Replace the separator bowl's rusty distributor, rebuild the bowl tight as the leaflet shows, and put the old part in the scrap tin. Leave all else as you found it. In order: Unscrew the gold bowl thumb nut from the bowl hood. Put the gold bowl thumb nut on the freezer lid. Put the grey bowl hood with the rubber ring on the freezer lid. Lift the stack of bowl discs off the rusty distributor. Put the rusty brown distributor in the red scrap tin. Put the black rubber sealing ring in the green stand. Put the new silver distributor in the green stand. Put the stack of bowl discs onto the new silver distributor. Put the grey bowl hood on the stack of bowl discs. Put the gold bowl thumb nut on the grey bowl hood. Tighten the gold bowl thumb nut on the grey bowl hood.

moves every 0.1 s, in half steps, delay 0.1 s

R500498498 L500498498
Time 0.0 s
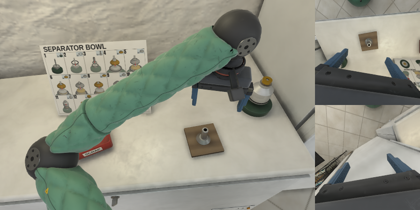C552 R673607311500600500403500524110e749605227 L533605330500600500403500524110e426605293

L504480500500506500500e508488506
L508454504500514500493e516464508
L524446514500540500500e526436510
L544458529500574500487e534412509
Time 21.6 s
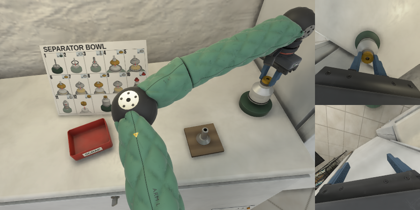C552 R673607311500600500403500524110e749605227 L591628372500600500438500578032e477591318

L498496500500390500500e514490502
L498496500500390500500
L498496500500392500500e514492502
L498496500500392500500
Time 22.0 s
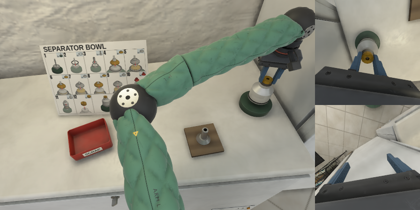C552 R673607311500600500403500524110e749605227 L591628372500600500402500520032e477588317

L498496500500394500500e516490502
L498496500500394500500
L498496500500392500500e514486500
L498496500500394500500
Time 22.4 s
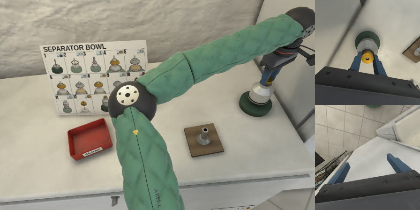C552 R673607311500600500403500524110e749605227 L591628372500600500418500443032e477585317

L498496500500398500500
L498496500500418500500e514494502
L498496500500438500500
L498496500500464500500
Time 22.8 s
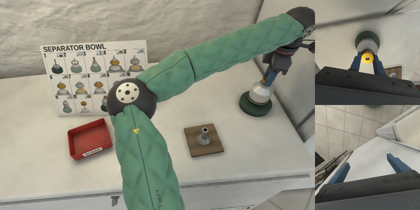C552 R673607311500600500403500524110e749605227 L591628372500600500474500403032e478582316

hold
hold
hold
L498496500500500500514
L498496500500500500511
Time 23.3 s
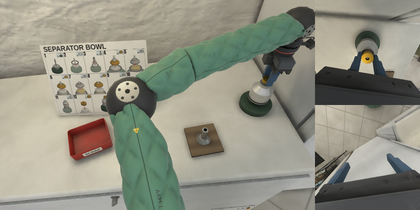C552 R673607311500600500403500524110e749605227 L591628372500600500490500400032e478581315

hold
hold
L496498496500516500500
L496498496500544500500
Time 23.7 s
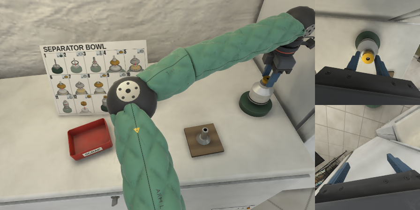C552 R673607311500600500403500524110e749605227 L591628373500600500490500401043e478581316

L496498498500572500500e512518508
L498496498500592498500
L498496498500600500500e510522508
L498498498500606500500
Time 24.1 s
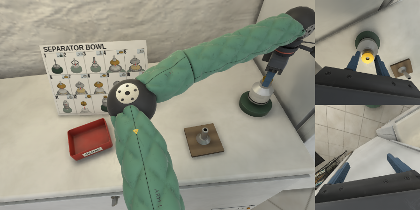C552 R673607311500600500403500524110e749605227 L591628372500600500439500421043e477583316

L498496498500608500500e514524510
L496498498500608500500
L498496498500606500500e514520508
L498498500500608500500
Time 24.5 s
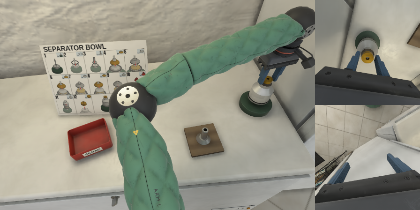C552 R673607311500600500403500524110e749605227 L591628372500600500400500498043e477587317

L498498500500608500500e514520508
L498498498500606500500
L498496498500610500500e514520508
L496498498500608500500
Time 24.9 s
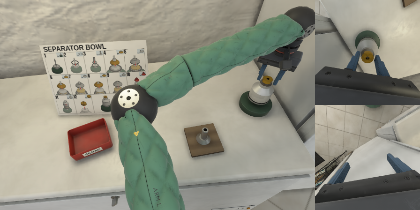C552 R673607311500600500403500524110e749605227 L591628373500600500422500562043e478590318

L496498498500608500500e514518508
L498498498500606500500
L498496498500606500500e514514506
L498498498500608500500
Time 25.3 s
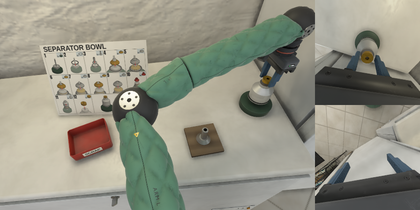C552 R673607311500600500403500524110e749605227 L591628373500600500490500600043e478592318

L498496498500606500500
L498498498500608500500e512518506
L498498498500606500500
L498496498500606500500e514516506
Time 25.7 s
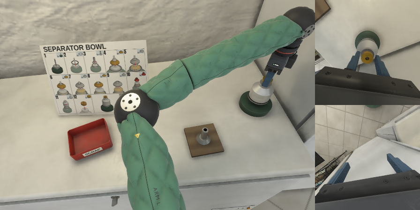C552 R673607311500600500403500524110e749605227 L591628373500600500564501577043e478595319

L498498498500608500500
L496498498500608498500e512514506
L496498498500606498500
L496496498500604500500
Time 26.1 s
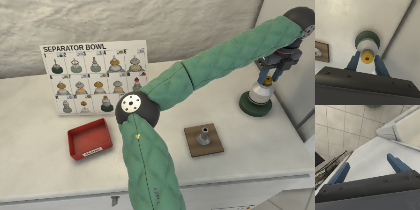C552 R673607311500600500403500524110e749605227 L591628373500600499600500508043e478597319

L498498498500596500500e516514506
L500498498500580500500
L498496498502552500500
L498496498500524500500
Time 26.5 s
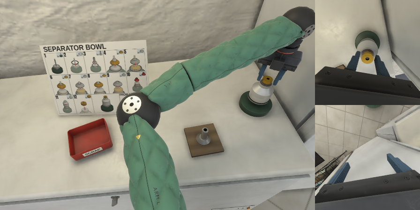C552 R673607311500600500403500524110e749605227 L591628372499600499585500447043e479599320

hold
L498498498500500498500
L496498498502498498460
L496496498500500500460
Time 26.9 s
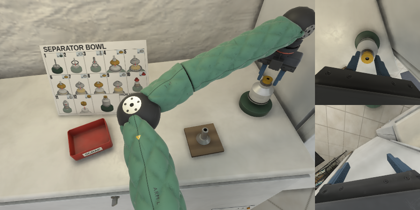C552 R673607311500600500403500524110e749605227 L591628373500600500581500442043e478599320

L498496498500500500460
L500498498500500500460
L498498500500500500490
L498498500500500500490
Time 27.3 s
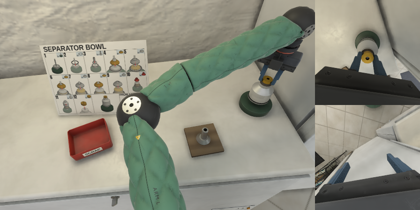C552 R673607311500600500403500524110e749605227 L591628372500600500581500441032e479599320

L498498500500484500490
L498498500500456500500e510498502
L498498500500428500500
L498498500500406500500
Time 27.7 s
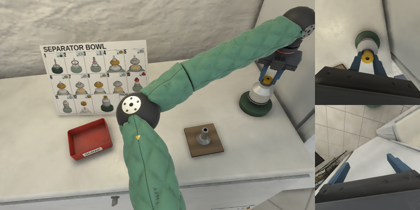C552 R673607311500600500403500524110e749605227 L591628372500600499594500467032e479598320

L498498500500396500500e510498502
L498498500502390500500
L498498500502388500500e510496502
L498498500500388500500
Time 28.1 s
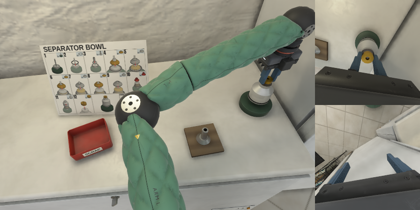C552 R673607311500600500403500524110e749605227 L591628372500600500594500533032e478597319

L498498500500390500500e512494502
L498498500500390500500
L498498500500392500500e512492502
L498498500500392500500
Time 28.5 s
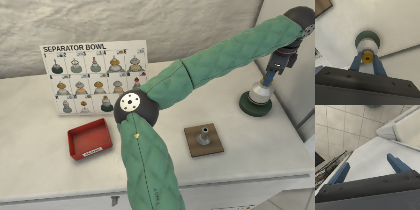C552 R673607311500600500403500524110e749605227 L591628372500600500541500591032e478595319

L498498498500392500500
L498498498500390500500e512494502
L498498498500390500500
L498498498500390500500e512492502
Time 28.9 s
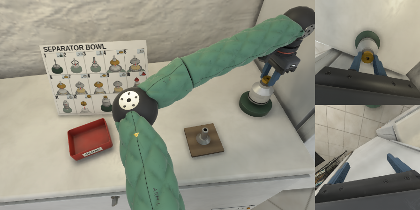C552 R673607311500600500403500524110e749605227 L591628372500600500464500593032e478592318

L498498500500392500500
L498498498500392500500e512494502
L498498498500390500500
L498498498500392500500e514492502
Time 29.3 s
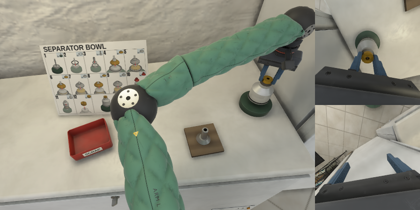C552 R673607311500600500403500524110e749605227 L591628372500600500404500529032e478589318

L498498498500392500500
L498498498500390500500e514492502
L498498498500390500500
L498498498500392500500e512488500
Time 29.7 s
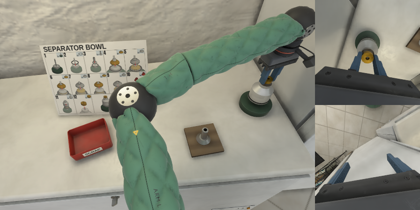C552 R673607311500600500403500524110e749605227 L591628372500600500408500461032e477586317

L498498498500392500500
L498498498500394500500
L498498498500406500500e514492502
L498498498500426500500
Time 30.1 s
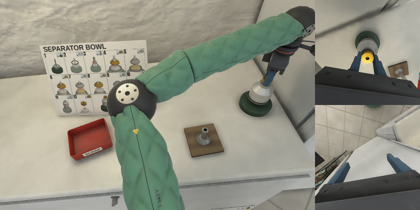C552 R673607311500600500403500524110e749605227 L591628372500600500462500407032e478583316

L498498498500454500500
L498498498500478500500
hold
hold
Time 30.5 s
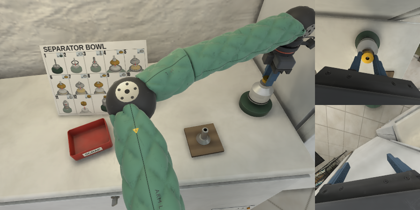C552 R673607311500600500403500524110e749605227 L591628372500600500490500400032e478581316

L498498498500500500515
L498498498500500500511
hold
hold
L498496500500506500500
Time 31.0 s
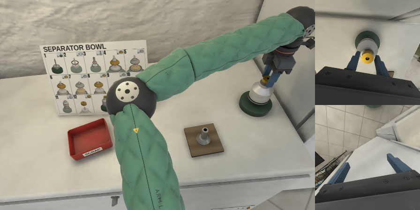C552 R673607311500600500403500524110e749605227 L591628372500600500490500400043e478581316

L498496500500528500500
L496496498500556500500e512512506
L496498498500582500500
L498496498500598500500
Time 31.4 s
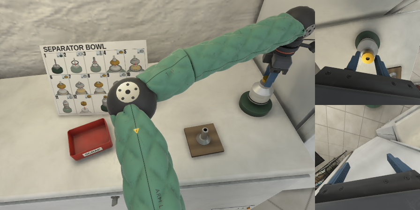C552 R673607311500600500403500524110e749605227 L591628373499600500463500407043e478582316

L498498498500606500500e512526510
L498498498500608500500
L498498498500608500500e512522508
L498498498500608500500
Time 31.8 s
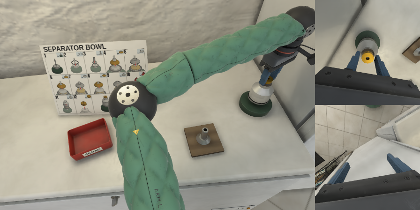C552 R673607311500600500403500524110e749605227 L591628373500600500409500460043e478585317

L496496498500608500500e512520508
L496498498498608500500
L498496498500606500500e514520508
L498498498500608500500
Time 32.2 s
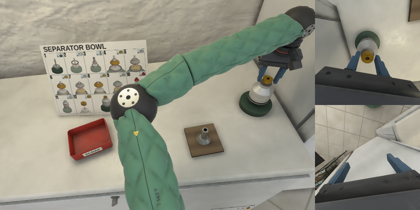C552 R673607311500600500403500524110e749605227 L591628373500600500407500537043e478589317

L498496498500608500500e514520508
L498498498500608500500
L498498498500608500500e516516508
L496500498500608500500
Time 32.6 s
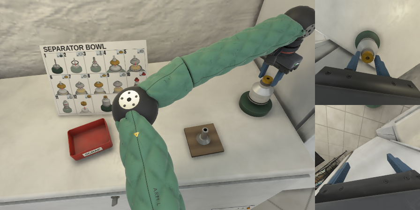C552 R673607311500600500403500524110e749605227 L591628372500600500461500592043e478592318

L498496498500606500500
L498498498500606500500e512520506
L498498498500608500500
L496496500500608500500e514514506
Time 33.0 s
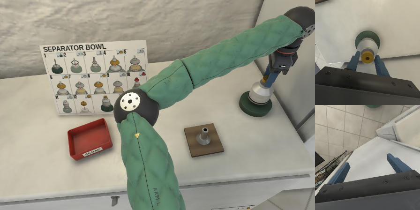C552 R673607311500600500403500524110e749605227 L591628373500600500538500592043e478594319

L498496498500608500500
L498496498500608500500e514514506
L498498498500606500500
L498498498500608498500e514512506
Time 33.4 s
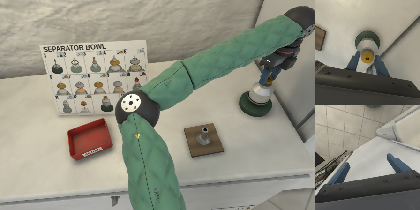C552 R673607311500600500403500524110e749605227 L591628373499600500593501537043e479596319

L498498498500606498500
L496496498500604500500
L496498498500590500500e514514506
L498498498500570500500
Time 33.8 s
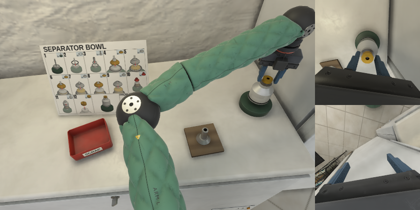C552 R673607311500600500403500524110e749605227 L591628372500600499593500463043e479598320

L498496498500538500500
hold
hold
L498496498502500498460
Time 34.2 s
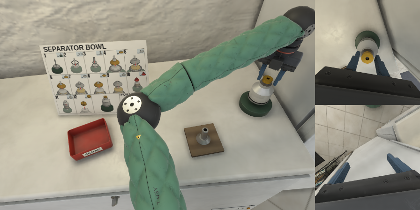C552 R673607311500600500403500524110e749605227 L591628372499600499581500442043e479599320

L498496498502500498460
L496498498500500500460
L498498498500500500490
L498498498500494500490
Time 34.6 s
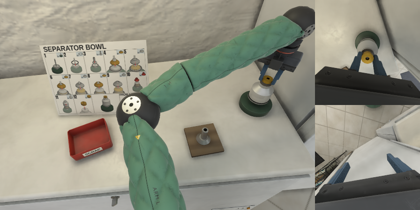C552 R673607311500600500403500524110e749605227 L591628373500600500581500441032e479599320

L498498498500472500490
L498498498500446500500e510500502
L498496498500420500500
L498496498500402500500e510500502
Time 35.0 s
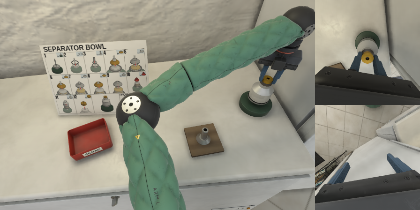C552 R673607311500600500403500524110e749605227 L591628373500600500594500466032e479598320

L498496498500396500500
L498496498500394500500e512492502
L498496498500394500500
L498496498500394500500
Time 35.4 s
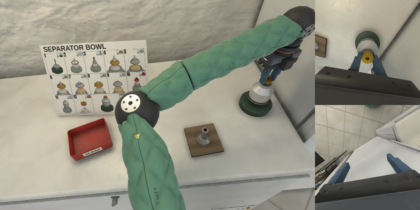C552 R673607311500600500403500524110e749605227 L591628373500600500592500540032e478596319

L498496498500392500500e512496502
L498494498500396500500
L498494498500394500500e512494502
L498494498500394500500
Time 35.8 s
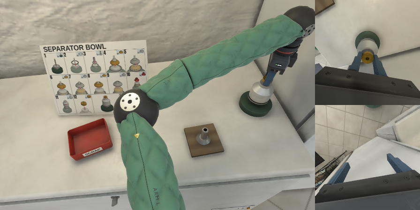C552 R673607311500600500403500524110e749605227 L591628372500600500528500596032e478594319

L498494498500392500500e512494502
L498494498500394500500
L498494500500396500500e512492502
L498494500500392500500
